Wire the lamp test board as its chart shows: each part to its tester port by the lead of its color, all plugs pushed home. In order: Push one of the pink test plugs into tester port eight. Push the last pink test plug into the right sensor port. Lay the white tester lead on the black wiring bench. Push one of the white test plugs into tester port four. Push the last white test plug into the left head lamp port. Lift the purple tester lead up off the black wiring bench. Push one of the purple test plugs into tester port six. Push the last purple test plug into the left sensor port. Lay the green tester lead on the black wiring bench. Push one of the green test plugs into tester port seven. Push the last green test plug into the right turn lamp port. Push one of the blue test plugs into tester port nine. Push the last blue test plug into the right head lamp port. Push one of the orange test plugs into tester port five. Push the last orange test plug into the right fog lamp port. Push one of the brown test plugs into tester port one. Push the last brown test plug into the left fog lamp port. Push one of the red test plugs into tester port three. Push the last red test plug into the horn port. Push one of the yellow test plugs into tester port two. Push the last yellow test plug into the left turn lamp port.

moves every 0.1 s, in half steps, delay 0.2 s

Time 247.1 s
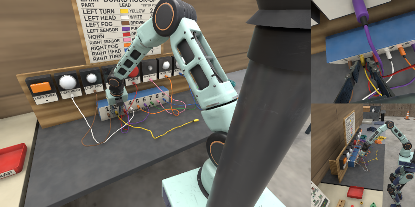C531 R442623436481590538589500545027e511503369

R504480490
R513454473
R524436452500504500500
R537434425500516500500
R549448407500528500500e526442412
R570464416502540499500e524452415
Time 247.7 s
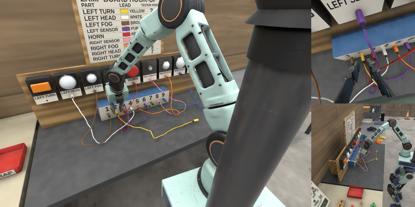C531 R445614430481590539590500544027e515496363

R589478441502550499500
R601492468500556500500
R608500490499558498500
R609508504501558497500
R610510512501556497500
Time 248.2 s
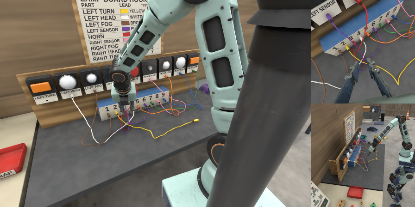C531 R465605412496589545600501507027e522484342

R611512519501556497500
R608512522501558497500
R607512520501556497500
R609512519501556497500
R609512521503556497500
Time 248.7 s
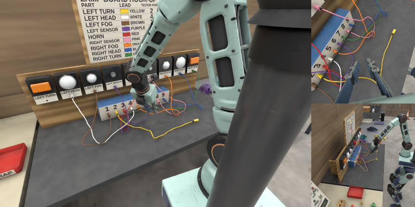C531 R495607416520589541589501455027e524484341

R608514522503554497500
R609518521501552497500
R611522520501548497500
R604534519501538497500
R588544515501522497500
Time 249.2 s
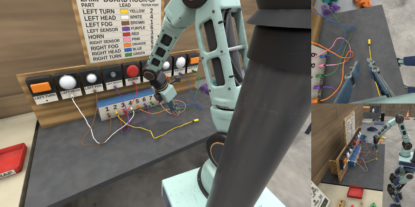C531 R524611422540588527555500417027e524486349

R559536507501510497500e506514532
R531520503
R509506501
hold
hold
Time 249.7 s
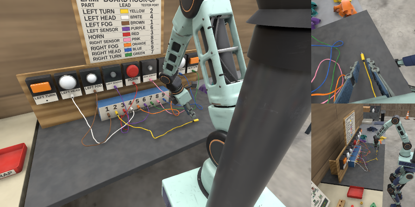C531 R545620425546587518537500407027e526490358

R500500500
R500502500
R504506500
R510514503
R518526508
R525538514
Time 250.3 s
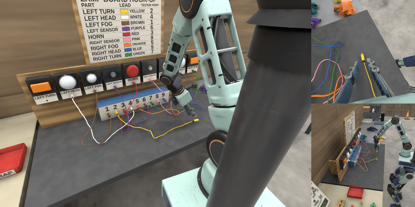C531 R545620426546587519537500407027e525491359

R525538514
R521532509501500502500
R512520504
R507510502
hold
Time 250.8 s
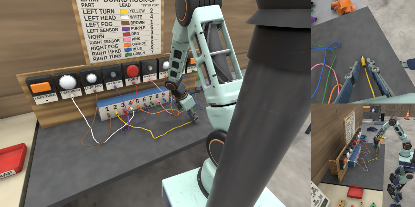C531 R551629428546587518537500407027e524495366

R500500500
R500500500500500500472
hold
R500500500
hold
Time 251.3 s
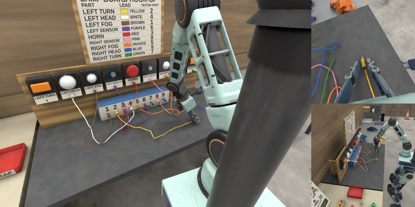C531 R552630429545587518537500407024e524496367

hold
hold
hold
hold
R500490500
R500476500
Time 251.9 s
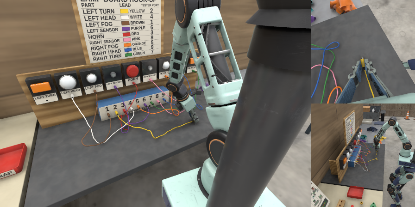C531 R552630429545587518537500407012e524496367

R499442498
R491412495500496500500
R464402486500492500500
R434408481502486499500
R402432476503480501500
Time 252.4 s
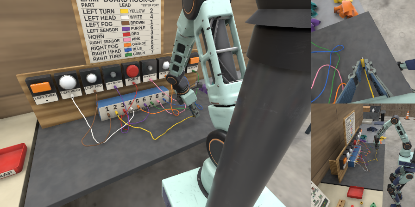C531 R551619428545587519539501408012e528490358

R384458473503474503500
R373478468505468502500
R373486467506464504500
R374490470505462507500
R372490471505462507500
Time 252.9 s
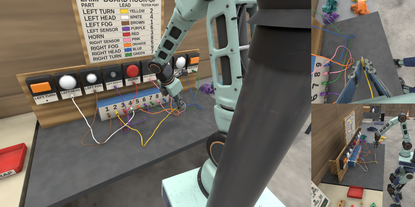C531 R525602421538587532557505418012e529482341

R372490471505462507500
R370488472506460509500
R373486473504460509500
R375486472503462507500
R375488472503462507500
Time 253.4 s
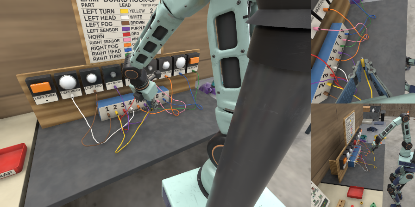C531 R490599412519586547582512445012e527481335

R373486473504460509500
R369484472502460510500
R371486474501460508500
R369486474500460511500
R376486474500460511500
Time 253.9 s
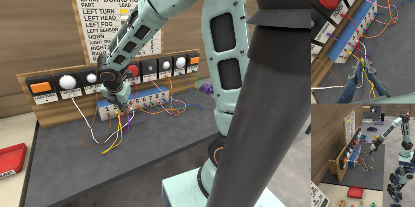C531 R455595404495585552596520478012e521483334

R376486476500460511500e476516527
R375486477499460509500e473520534
R372486475499462509500e465524537
R372488475497464510500
R372488482497466510500
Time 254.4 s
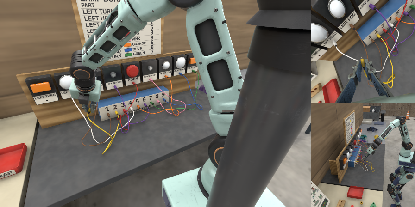C531 R420591396469584545595527514012e513487340

R375488494499472509500
R378490518500480506500
R387496545500486504500
R414500566
R447502573
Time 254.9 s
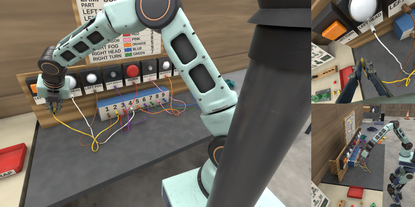C531 R385588393454582533586533539012e499499353

R474500553501498504500
R489500532
R497500514
R500498504
hold
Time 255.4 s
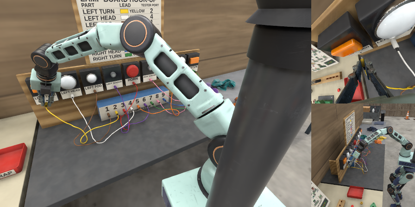C531 R371588407451582530584534543012e489514362

hold
R498500507
R495500515
R492502518
R491502516
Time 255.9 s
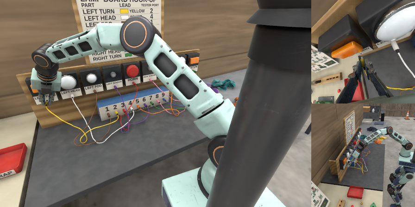C531 R371587408451582530584534543012e489515362

R493500516
R495500519
R494500522
R491502525
R492502523
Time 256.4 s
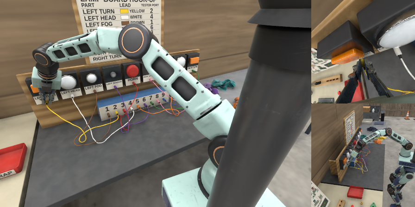C531 R369588412451582529584534543012e486519364

R496502517503502501500
R500502511
R502502506
R501500504
R502500506
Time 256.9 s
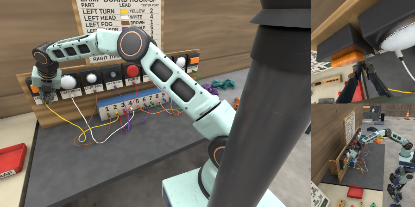C531 R369588413452582529584534542012e486520365

hold
hold
R503500503
R504500500
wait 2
R500500500500500500500
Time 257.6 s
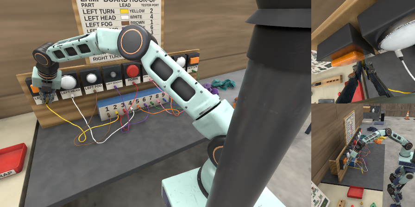C531 R369588413451582530584535543012e486519364

hold
hold
hold
R502500499500500500515
R503498501
hold
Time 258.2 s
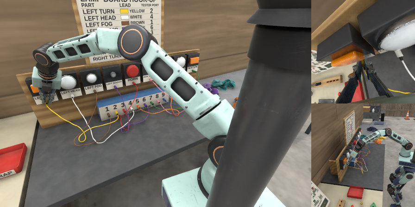C531 R369588413451582530584535543012e486519364

hold
R500500500
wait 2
R504494499
R510486494
R530468484
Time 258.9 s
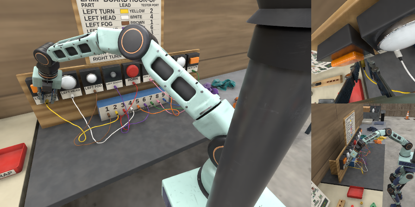C531 R369587413451582530584535543028e487519364

R549456472499500498540
R576454463499500492540
R596464455497500486540
R608476453496498478540
R612486451493498472540
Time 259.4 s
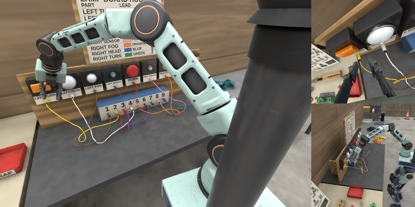C531 R382578406453583530585532543044e496506361

R611492449495498470540
R610492448495496470540
R613490444493496471540
R612490447493498471531
R607490451494498474500
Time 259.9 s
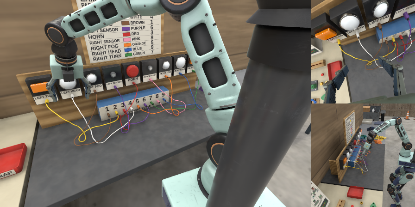C531 R413574393473593526589514544114e513491351

R593490457494498481500
R567492469
R538496483497500493500
R516500492
hold
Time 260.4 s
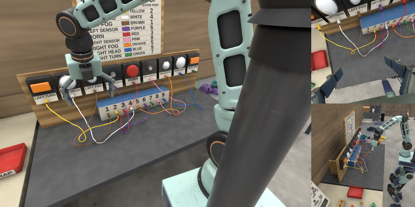C531 R437572382487597523589501545138e526482338

hold
hold
hold
hold
hold
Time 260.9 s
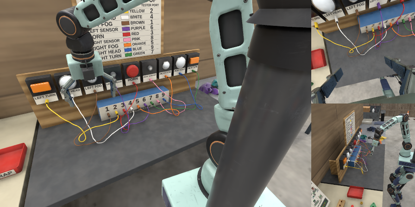C531 R438572381489597522589500545138e526482338

hold
hold
hold
hold
hold
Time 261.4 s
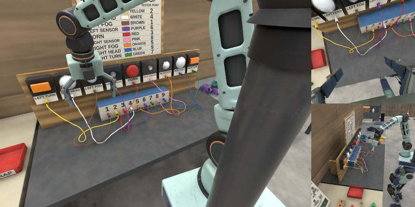C531 R438572381489597522589500545138e526482338

hold
hold
hold
hold
hold
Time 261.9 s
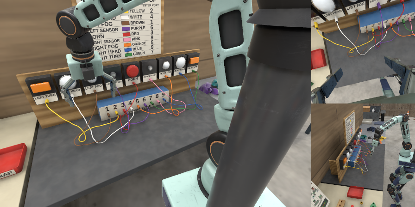C531 R438572381489597522589500545138e526482338

done
